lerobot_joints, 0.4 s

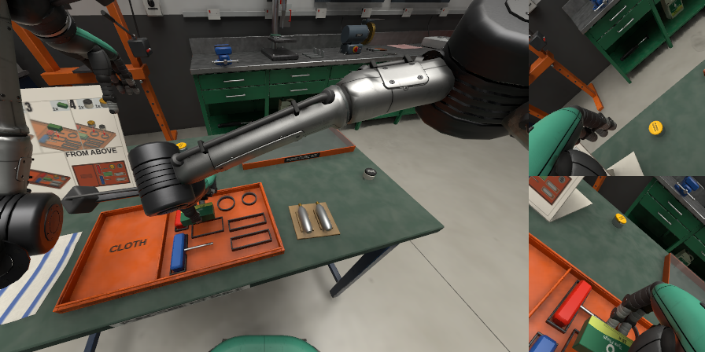R joints 121 2 -104 109 68 -73 99, 393 150 934, 0 0 -100, 97 26 0, 28, tips 14 24 124, 24 66 126, 6 67 125, -10 43 55, -22 42 51. L joints 72 32 -11 95 30 -115 18, 578 323 1113, 0 0 -100, -98 -17 0, 96, tips 15 12 123, 21 -106 124, 4 -106 125, -13 -107 122, -28 -104 102. Torso joints 211. Base. Head 0 34. Camera 160 -1 1263, 72 0 -69, 0 -100 0
{"right_j1.pos": 121.0, "right_j2.pos": 2.0, "right_j3.pos": -104.1, "right_j4.pos": 109.4, "right_j5.pos": 68.0, "right_j6.pos": -73.4, "right_j7.pos": 99.3, "right_grip.pos": 29, "right_thumb_x.pos": 14.4, "right_thumb_y.pos": 23.6, "right_thumb_z.pos": 124.3, "right_index_x.pos": 24.0, "right_index_y.pos": 66.3, "right_index_z.pos": 125.8, "right_middle_x.pos": 5.8, "right_middle_y.pos": 67.0, "right_middle_z.pos": 124.9, "right_ring_x.pos": -10.0, "right_ring_y.pos": 43.4, "right_ring_z.pos": 55.5, "right_little_x.pos": -21.8, "right_little_y.pos": 41.8, "right_little_z.pos": 50.7, "left_j1.pos": 72.0, "left_j2.pos": 32.0, "left_j3.pos": -10.6, "left_j4.pos": 94.8, "left_j5.pos": 30.5, "left_j6.pos": -115.1, "left_j7.pos": 18.1, "left_grip.pos": 100, "left_thumb_x.pos": 15.0, "left_thumb_y.pos": 12.0, "left_thumb_z.pos": 123.1, "left_index_x.pos": 21.1, "left_index_y.pos": -105.7, "left_index_z.pos": 124.2, "left_middle_x.pos": 4.0, "left_middle_y.pos": -106.3, "left_middle_z.pos": 125.3, "left_ring_x.pos": -12.5, "left_ring_y.pos": -106.9, "left_ring_z.pos": 121.5, "left_little_x.pos": -28.1, "left_little_y.pos": -104.4, "left_little_z.pos": 102.2, "t1.pos": 210.6, "forward.pos": 0.0, "left.pos": 0.0, "turn_left.pos": 0.0, "pan.pos": 0.1, "tilt.pos": 34.3}

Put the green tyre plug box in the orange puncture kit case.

{"right_j1.pos": 118.5, "right_j2.pos": 2.5, "right_j3.pos": -106.9, "right_j4.pos": 110.4, "right_j5.pos": 63.8, "right_j6.pos": -72.7, "right_j7.pos": 103.8, "right_grip.pos": 14, "right_thumb_x.pos": 17.3, "right_thumb_y.pos": 53.6, "right_thumb_z.pos": 114.3, "right_index_x.pos": 21.6, "right_index_y.pos": 49.2, "right_index_z.pos": 120.5, "right_middle_x.pos": 5.3, "right_middle_y.pos": 54.6, "right_middle_z.pos": 120.2, "right_ring_x.pos": -10.1, "right_ring_y.pos": 43.6, "right_ring_z.pos": 55.3, "right_little_x.pos": -21.2, "right_little_y.pos": 41.0, "right_little_z.pos": 51.3, "left_j1.pos": 72.1, "left_j2.pos": 32.0, "left_j3.pos": -10.6, "left_j4.pos": 94.7, "left_j5.pos": 30.5, "left_j6.pos": -115.1, "left_j7.pos": 18.0, "left_grip.pos": 100, "left_thumb_x.pos": 15.0, "left_thumb_y.pos": 12.0, "left_thumb_z.pos": 123.1, "left_index_x.pos": 21.1, "left_index_y.pos": -105.7, "left_index_z.pos": 124.2, "left_middle_x.pos": 4.0, "left_middle_y.pos": -106.2, "left_middle_z.pos": 125.3, "left_ring_x.pos": -12.6, "left_ring_y.pos": -106.9, "left_ring_z.pos": 121.5, "left_little_x.pos": -28.1, "left_little_y.pos": -104.4, "left_little_z.pos": 102.2, "t1.pos": 210.5, "forward.pos": 0.0, "left.pos": 0.4, "turn_left.pos": 0.0, "pan.pos": 0.1, "tilt.pos": 34.2}
